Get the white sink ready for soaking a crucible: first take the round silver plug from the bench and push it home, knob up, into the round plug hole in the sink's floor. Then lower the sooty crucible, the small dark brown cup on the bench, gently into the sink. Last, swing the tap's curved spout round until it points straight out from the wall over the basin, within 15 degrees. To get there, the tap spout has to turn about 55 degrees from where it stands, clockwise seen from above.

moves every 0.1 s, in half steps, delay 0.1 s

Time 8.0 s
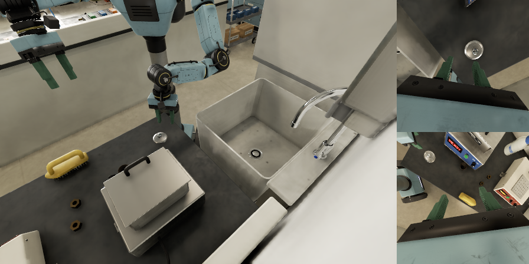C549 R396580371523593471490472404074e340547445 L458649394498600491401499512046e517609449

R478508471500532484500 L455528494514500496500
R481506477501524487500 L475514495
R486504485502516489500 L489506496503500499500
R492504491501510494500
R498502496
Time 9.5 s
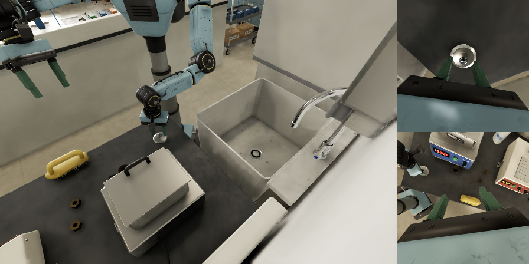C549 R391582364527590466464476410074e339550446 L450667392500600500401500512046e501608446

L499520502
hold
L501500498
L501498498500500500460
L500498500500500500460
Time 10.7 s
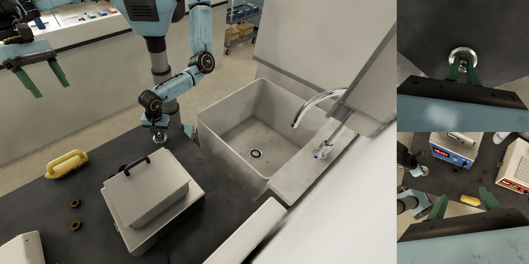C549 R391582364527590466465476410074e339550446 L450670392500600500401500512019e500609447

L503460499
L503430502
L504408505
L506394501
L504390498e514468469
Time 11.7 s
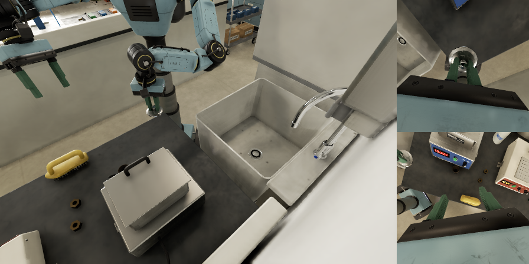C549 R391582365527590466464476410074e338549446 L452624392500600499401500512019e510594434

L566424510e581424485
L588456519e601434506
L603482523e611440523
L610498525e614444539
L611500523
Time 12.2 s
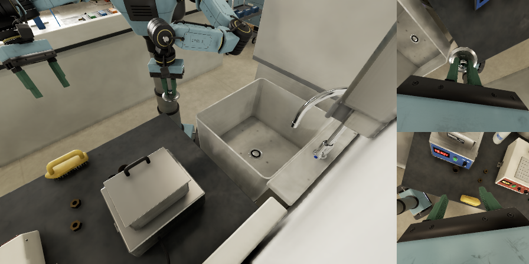C549 R391582365527590466465476410074e338549446 L473610396500600499401500512019e533575433

L609500524
R503500499500502500500 L607500523
R509502496499506497500 L608500521501500498500
R518504492501510494500 L607500518
R530510485502518489500 L607498518
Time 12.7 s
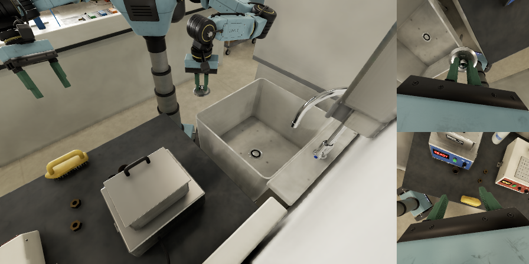C549 R393582364527590465461477411074e339549445 L503611402500600500401500512019e557568449

R539512477502524485500 L610498518
R547514474503528483500 L609500519
R551512472501530482500 L606508525
R551512472502530480500 L606514525
R548512473502528480500 L607518523
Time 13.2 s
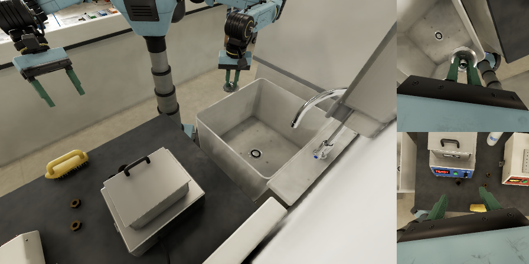C549 R404585357531586460439486422074e346551442 L532611408500600500401500512019e572559469

R544512472504526481500 L605526522
R541512473503524483500 L601536522
R532510481501518487500 L596550521
R520506489501512491500 L588562519
R508502493500506496500 L579572519
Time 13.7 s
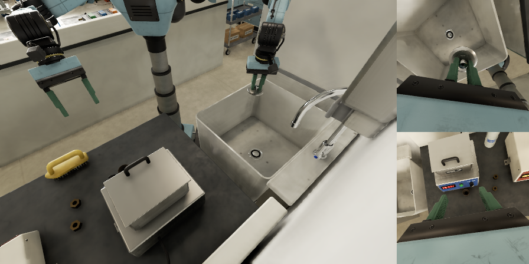C549 R415588351535582455422499437074e355554438 L560622414500600500401500512019e577550484

L572580519
R500500500500500500500 L563588516
L553594512
L545596510
L539600509
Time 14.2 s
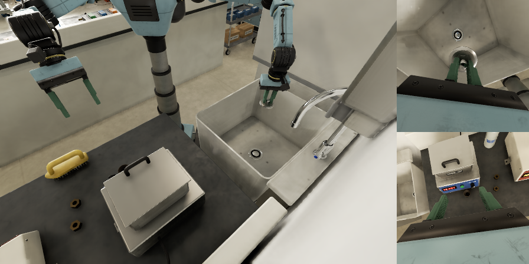C549 R415588351535582455421500438074e356554438 L577645418500600500401500512019e577553484

L532602505
L526606503
L519602504
L512596503e473562466
L507574500
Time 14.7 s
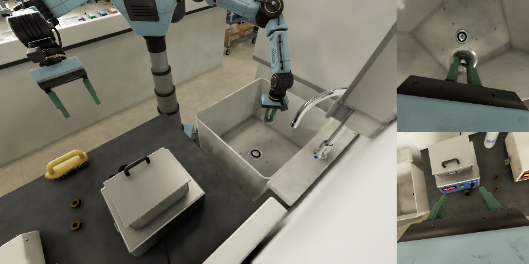C549 R415588351535582455421500438074e356554438 L585673420500600500401500512019e573568476

L502548497
L500522500
hold
L500500500
hold
R500502500
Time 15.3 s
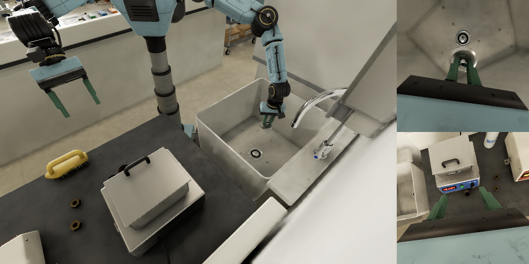C549 R415588351535582455421500438074e356554438 L586682420500600500401500512019e569576472

R500506500 L500504500
R500514500e500514500 L499512502e500512500
R500524500e500526500 L500524500e502522501
R500532500e500534500 L500532500e502532501
R500538500e500538500 L500538500e500540500
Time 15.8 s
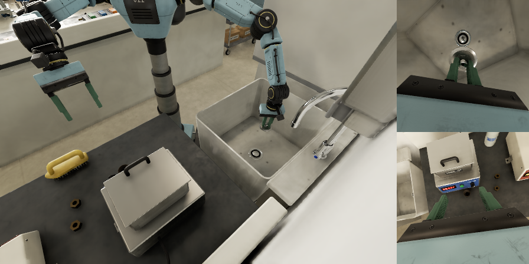C549 R415593351535582455421500438074e356557438 L586686420500600500401500512019e568579472

R500546500e500544500 L500546500e497546498
R500552500e500546500 L498550499e495548497
R500544500e500542500 L500544500e498542499
R500538500e500538500 L502540501e500538500
R500538500e500538500 L500538500e500538500
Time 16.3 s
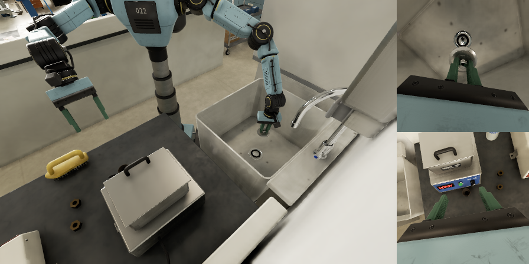C549 R416605351535582455421500438074e356569438 L586698420500600500401500512019e568591472

R500538500e500538500 L500536500e502538501
R500540500e500540500 L500540500e500540500
R500538500e500540500 L500540500e500540500
R500540500e500540500 L500540500e500540500
R500540500e500540500 L500540500e500540500
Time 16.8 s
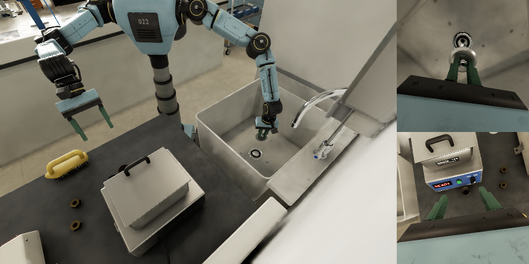C549 R415615351535582455421500438074e356580438 L585709420500600500401500512019e568602471

R500538500e500540500 L500538500e502538501
R500540500e500540500 L500540500e500540500
R500540500e500540500 L502540501e500540500
R500538500e500538500 L500538500e502538501
R500542500e500542500 L500542500e500542500
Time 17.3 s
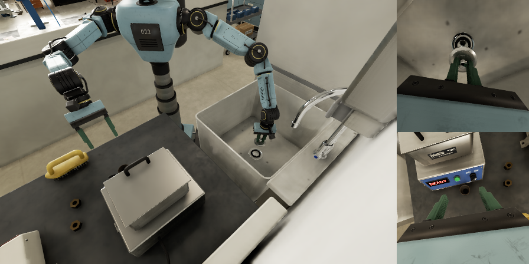C549 R415626351535582455421500438074e356591438 L586720420500600500401500512019e568613471

R500542500e500542500 L500540500e500542500
R500540500e500540500 L500540500e500540500
R500538500e500538500 L500538500e502538501
R500540500e500542500 L500540500e500540500
R500540500e500540500 L500540500e500540500
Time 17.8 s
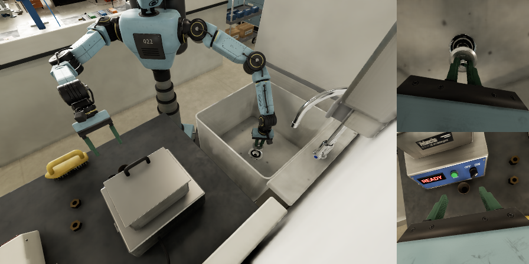C549 R415637351535582455421500438074e356601438 L585731420500600500401500512019e568624472

R500540500e500540500 L500538500e500538500
R500538500e500538500 L500536500e502538501
R500538500e500538500 L501536498e502538501
R500534500e500538500 L500536500e503536502
R500526500e500532500 L500526500e505528503
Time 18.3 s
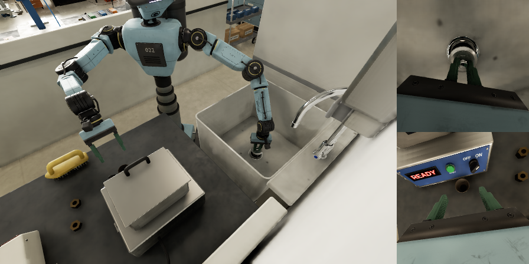C549 R416648351535582455421500438074e356612438 L586741420500600500401500512019e568635472

R500516500e500520500 L500516500e503518502
L500508500
R500504500
hold
hold
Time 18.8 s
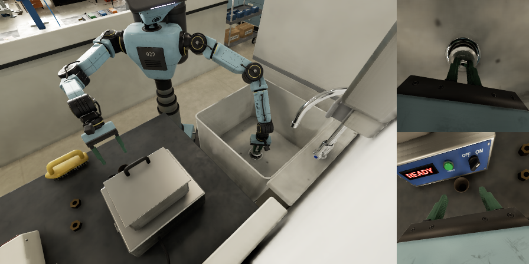C549 R416651351535582455421500438074e356617438 L586744420500600500401500512019e569639472

hold
hold
L498504499
L499508497
L500510496
L502510497
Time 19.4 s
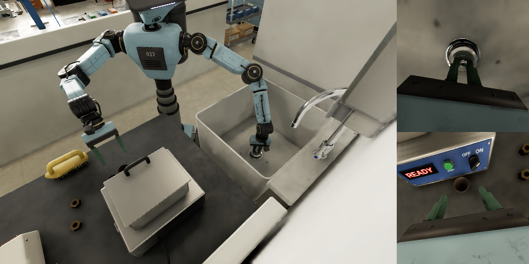C549 R416651351535582455421500438074e356617438 L585745419500600500401500512019e568640472

L502512497
L501512498
L500512500
L502510501
L500500500
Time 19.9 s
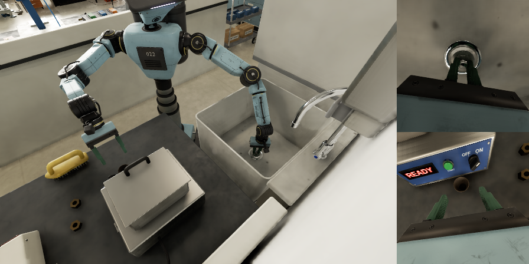C549 R415651351535582455421500438074e356617438 L586748419500600500401500512019e566642470

hold
hold
hold
hold
hold
L503504499
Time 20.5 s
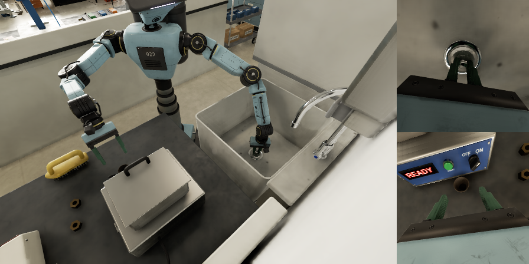C549 R416651351535582455421500438074e356617438 L586748419500600500401500512019e566642470

L503508499
L503512499
L501514498
hold
hold
L501508498
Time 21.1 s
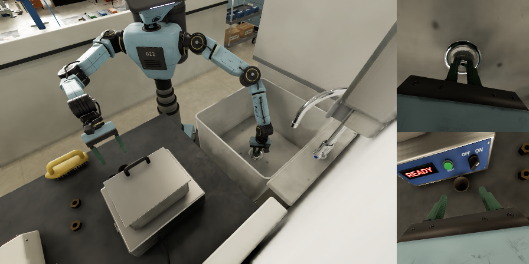C549 R415651351535582455421500438074e356617438 L586748419500600500401500512019e566643470

L500502500500500500527
L500500500
hold
L500500500
hold
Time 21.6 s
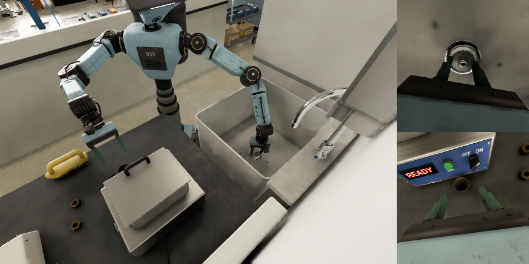C549 R415651351535582455421500438074e356617438 L586748419500600500401500512046e566642470

hold
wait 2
R512508495
R522518490
R523528484
R518532481
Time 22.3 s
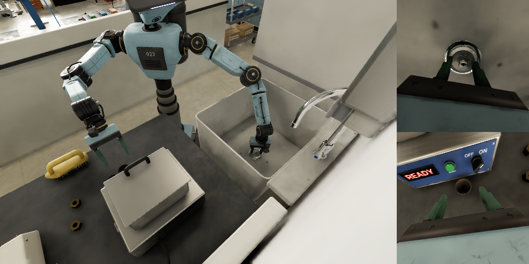C549 R419653349535582455421500438074e359618437 L586748419500600500401500512046e566642470

R516534481
R516534481
R516536481
R516536481
R515532483
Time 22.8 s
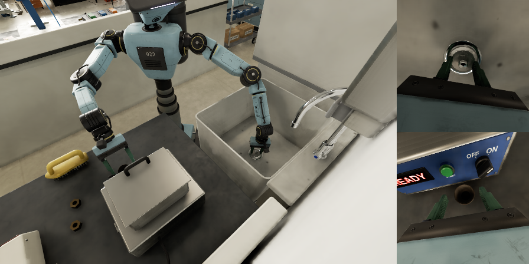C549 R423663344535582455421500438074e369621436 L586748419500600500401500512046e566642470

R511524485
R505514491
hold
hold
R500500500500500500466
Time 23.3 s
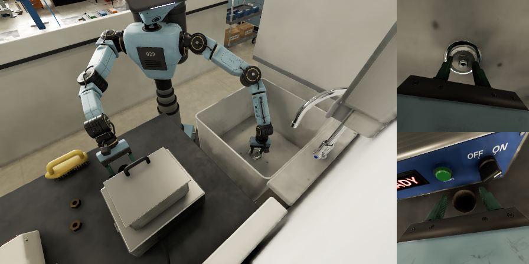C549 R425667342535582455421500438074e376622435 L586748419500600500401500512046e566642470

hold
hold
hold
hold
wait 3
R492486509 L500482500
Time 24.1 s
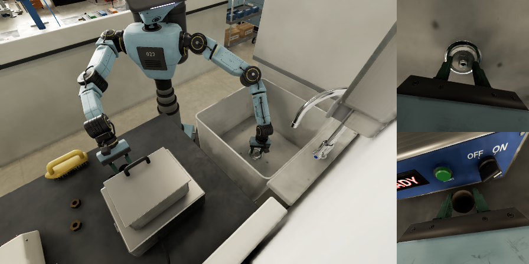C549 R425667342535582455421500438044e376622435 L586748419500600500401500512046e566642470

R484472523 L500460500
R481460545 L500430500498502499500
R491456567 L496410500500504500530
R518468580 L491398499499506502500
R547484583 L488396497498510503500
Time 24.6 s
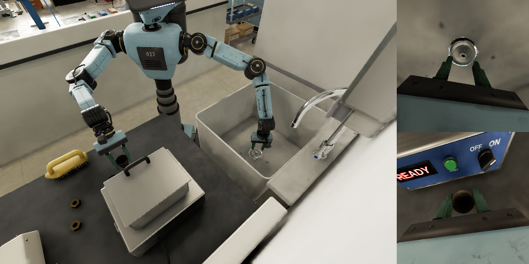C549 R422660351535582454421500438044e361621437 L585734419500600500401500514055e572632475

R565498587 L489394496498510503500
R568500590 L489392496498510503500
R563502590 L484390495498510503500
R559506585 L478388494499510502500
R549524570 L474394494499510502500
